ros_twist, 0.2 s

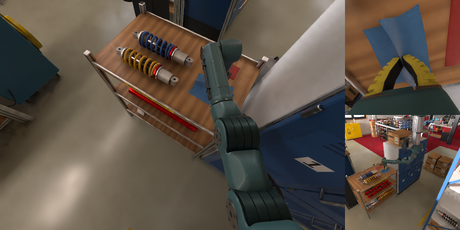R 259 -475 870, 0 0 -100, -5 -100 0, 0. Base. Camera 228 -48 1491, 18 -31 -93, -86 -51 0

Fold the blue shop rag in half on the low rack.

twist: {linear: {x: 0.006, y: 0.014, z: 0.106}, angular: {x: -0.10, y: 0.02, z: 0.01}}
gripper: {position: 0.000}
cmd_vel: {linear: {x: 0.000, y: 0.000}, angular: {z: 0.00}}
